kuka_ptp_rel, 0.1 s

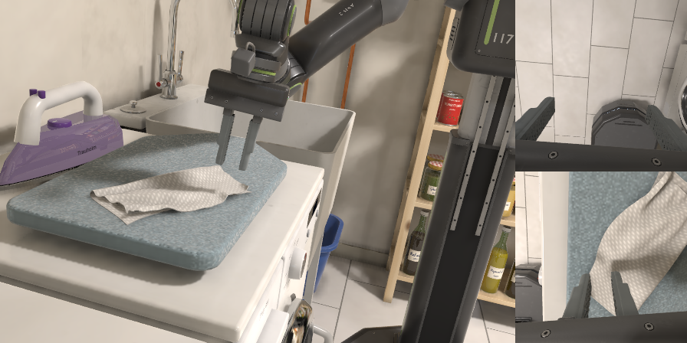R joints 23 43 97 39 -112 -1, 513 -447 104, 11 -10 -99, 16 -98 11, 24. L joints 47 11 66 13 -112 8, 641 234 82, 0 0 -100, 0 -100 0, 110. Torso joints 770. Camera 1178 -245 334, -92 -22 -33, -28 95 11

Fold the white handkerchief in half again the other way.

R: PTP_REL {A1 2.97, A2 -0.14, A3 -4.86, A4 -0.50, A5 -0.02, A6 1.09}
